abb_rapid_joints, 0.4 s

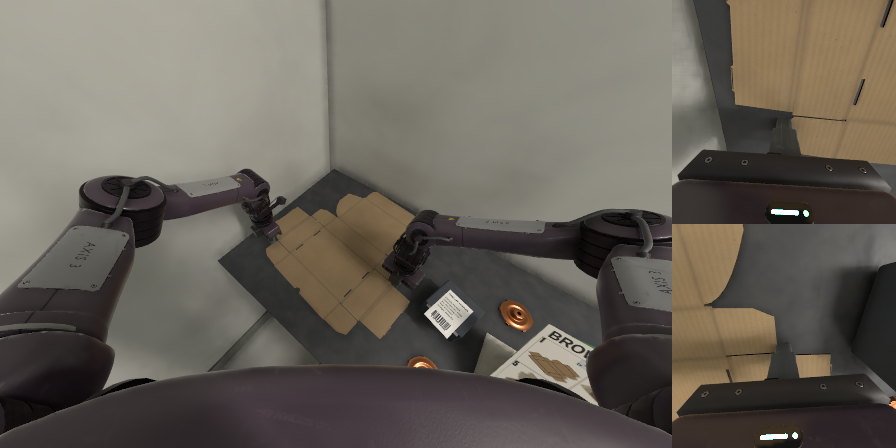R joints 74 42 -110 97 -60 -16 7, 416 -195 12, 0 0 -100, -70 -72 0, 0. L joints 80 22 -121 53 -55 12 -97, 583 237 12, 0 0 -100, -70 -72 0, 0. Torso joints 859. Base. Head 0 53. Camera 131 -1 712, 60 0 -80, 0 -100 0
T_ROB_R: MoveAbsJ [73.7,42.4,-110.2,97.0,-60.2,-15.9,6.8], vmax, fine, tool0;
T_ROB_R: g_MoveTo 0.0;
T_ROB_L: MoveAbsJ [79.8,22.5,-121.2,52.9,-55.1,12.2,-97.2], vmax, fine, tool0;
T_ROB_L: g_MoveTo 0.0;
Set_torso [858.9];
Set_base [0.0,0.0,0.0];
Set_head [0.0,52.8];

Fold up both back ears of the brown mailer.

T_ROB_R: MoveAbsJ [74.5,40.8,-110.6,92.7,-59.4,-13.1,-0.4], vmax, fine, tool0;
T_ROB_R: g_MoveTo 0.4;
T_ROB_L: MoveAbsJ [79.8,27.7,-119.3,60.6,-55.3,7.5,-91.5], vmax, fine, tool0;
T_ROB_L: g_MoveTo 0.4;
Set_base [0.0,-0.2,0.0];
